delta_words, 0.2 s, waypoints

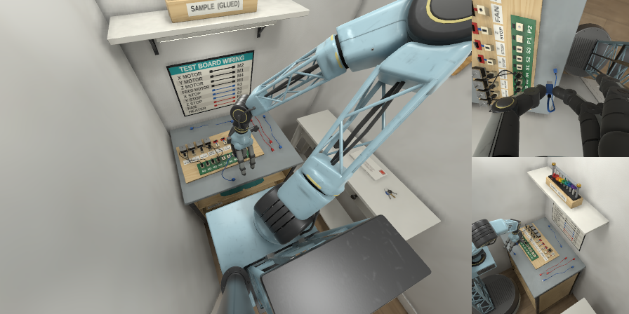R 8 668 442, -8 100 -5, 51 0 -86, 10, tips 0 -20 176, 30 94 177, 0 14 176, -30 107 171. Base. Camera 900, 0 84 54, 100 0 0

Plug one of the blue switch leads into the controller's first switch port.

R left 5 down 9 away 1 tipnear 1 cw 1 tipleft 1 close 10t500506498i500500500m500490496r500500500 B500500500
